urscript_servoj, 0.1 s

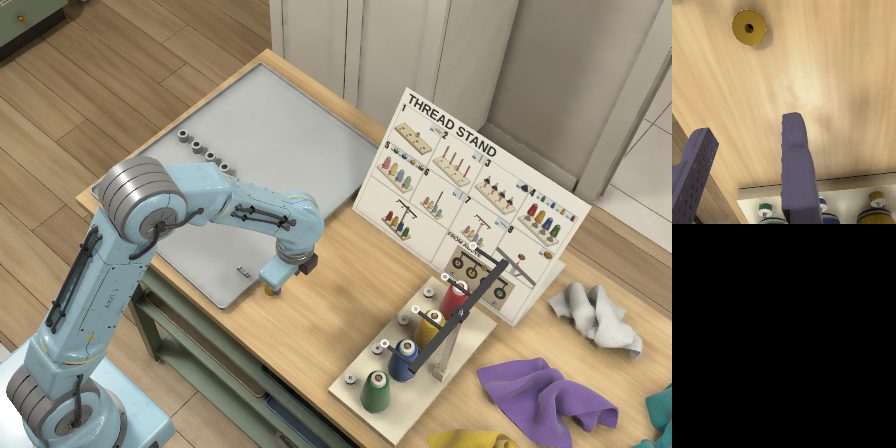R joints 7 31 -9 110 0 48 51, 519 -100 104, 0 6 -100, 100 3 0, 44. Torso joints 530. Base. Camera -21 -639 1464, 42 34 -84, 66 -75 2
servoj([0.1203, 0.5356, -0.1593, 1.9262, -0.0006, 0.8323, 0.8975])
rq_move(99)
set_torso([0.530])
set_base([0.000, 0.000, 0.0000])

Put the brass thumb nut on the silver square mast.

servoj([0.0540, 0.5563, -0.1436, 1.9819, -0.0181, 0.7236, 0.8982])
set_base([0.000, 0.000, -0.0001])
